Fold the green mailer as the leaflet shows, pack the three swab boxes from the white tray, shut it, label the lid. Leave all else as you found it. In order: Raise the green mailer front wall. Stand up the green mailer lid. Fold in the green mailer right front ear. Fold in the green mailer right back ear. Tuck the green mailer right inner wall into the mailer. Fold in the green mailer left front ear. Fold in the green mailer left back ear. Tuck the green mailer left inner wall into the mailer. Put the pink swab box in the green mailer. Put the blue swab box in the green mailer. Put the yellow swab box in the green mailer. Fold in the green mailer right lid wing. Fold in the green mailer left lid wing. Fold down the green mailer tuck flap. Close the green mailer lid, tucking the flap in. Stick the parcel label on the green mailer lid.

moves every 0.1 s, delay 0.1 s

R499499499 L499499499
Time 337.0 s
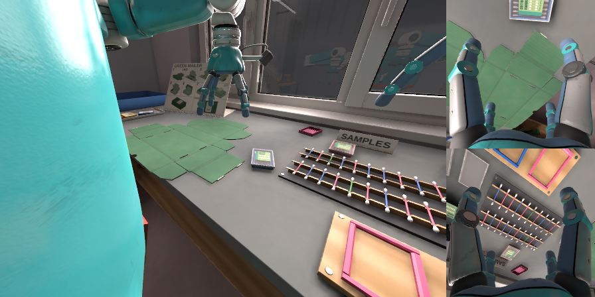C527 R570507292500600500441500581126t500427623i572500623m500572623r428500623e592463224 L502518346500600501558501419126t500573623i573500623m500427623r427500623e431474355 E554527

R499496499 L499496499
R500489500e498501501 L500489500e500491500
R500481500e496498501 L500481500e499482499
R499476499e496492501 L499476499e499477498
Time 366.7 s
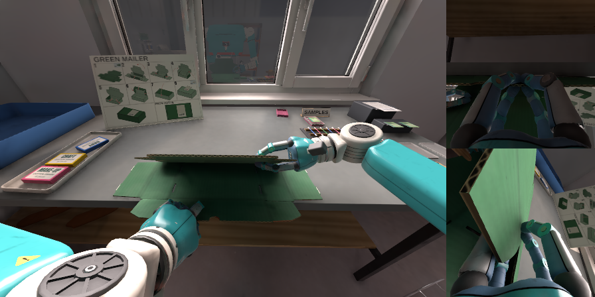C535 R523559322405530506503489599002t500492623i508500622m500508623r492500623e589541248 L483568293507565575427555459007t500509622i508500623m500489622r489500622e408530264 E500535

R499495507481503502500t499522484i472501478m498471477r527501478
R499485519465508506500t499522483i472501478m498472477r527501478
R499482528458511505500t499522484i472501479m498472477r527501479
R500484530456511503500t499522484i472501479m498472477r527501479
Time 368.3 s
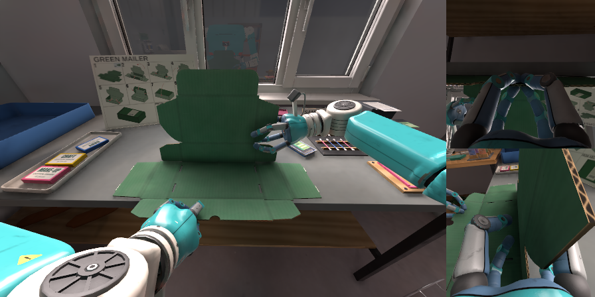C535 R523552340404528504524573564041t500472623i528500622m500527623r474500623e586531266 L483568293508565575427555459007t500509622i508500623m500489622r489500622e408530264 E500535

Ri501500501
R501499500500501500500
R503499503495502500500
R507500507491503500500
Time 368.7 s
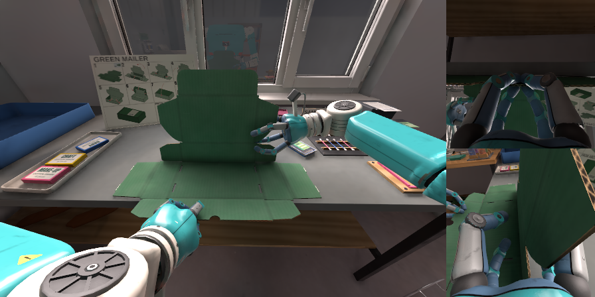C535 R523552340404528504525573564050t500468623i533500623m500532623r469500623e586531266 L483568293508565575427555459007t500509622i508500623m500489622r489500622e408530264 E500535

R516500508490503500500
R525500506490503499500
R537499504494502499500
R548499502497501500500
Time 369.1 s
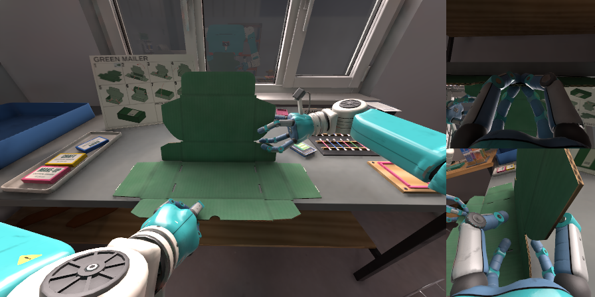C535 R530552343405530504528581552050t500468623i533500623m500532623r469500623e588529269 L483568293508565575427555459007t500509622i508500623m500489622r489500622e408530264 E500535

R553499500
R551498497501499498500t500495500i504500500m500504500r495500500 L499502498
R534493483511493490500t500487500i512500500m500513500r487500500 L499501491496500500500
R516488469522486482500t500479500i520500500m500521500r479500500 L499500483493500501500
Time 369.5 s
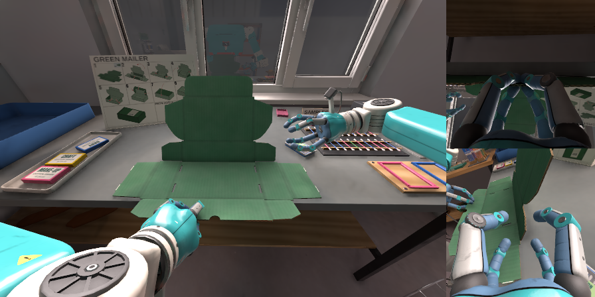C535 R552552343405531504529582550052t500467623i533500623m500533623r468500623e598524269 L483568293507565576427555459007t500509622i508500623m500489622r489500622e408530264 E500535

R507485462527482478500t500475500i526500500m500526500r474500500 L499499478491500501500
R506485462527482478500t500473500i528500500m500528500r472500500 L499498480489500500500
R504488466524482478500t500481500i523500499m500523499r477500499e528495478 L499494490481500501500
R500492470521482476500m500514499r486500499 L500491499472500501500
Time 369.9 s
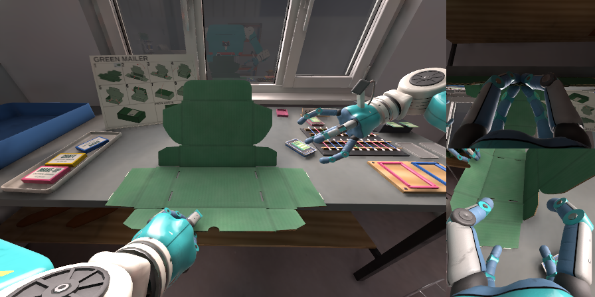C535 R558547328418558500533547582105t500440624i559500624m500559624r442500624e610527257 L483567286507571570428552454007t500509622i508500623m500489622r489500622e408531262 E500535

R496498476517480473500t500494499 L500490505468500501500e500488514
R491503481513479470500i501500500r498500500 L500490508467500501500e502488516
R488506486510480468500t500498499 L500492510466500501500
R488508488508482469500 L500493510466500501500
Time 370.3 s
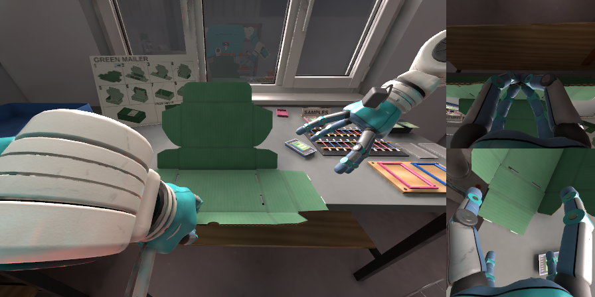C535 R557548317449586499517511598126t500427623i573500623m500573623r427500623e618521256 L483563288506593536427529438007t500509622i508500623m500489622r489500622e408527268 E500535

R493505493505489481500t500501500 L499495511467500500500e506482521
L499496511467501500500e506474526
L500498512467500501500e511477523
L500498512469500500500e515482518
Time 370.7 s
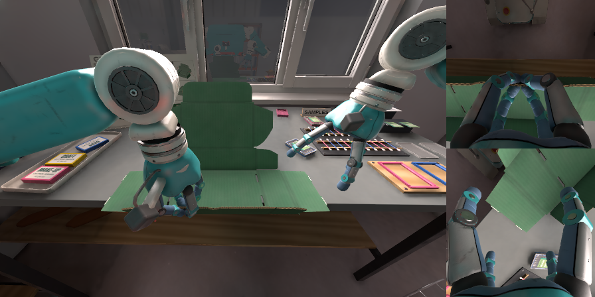C535 R555551314476597500501500600126t500427623i573500623m500573623r427500623e616518263 L483560292506599491427498432007t500509622i508500623m500489622r489500622e411519277 E500535

L500499507480500500500e511490511
R499498500500500500500 Le505496504
L500499498
hold
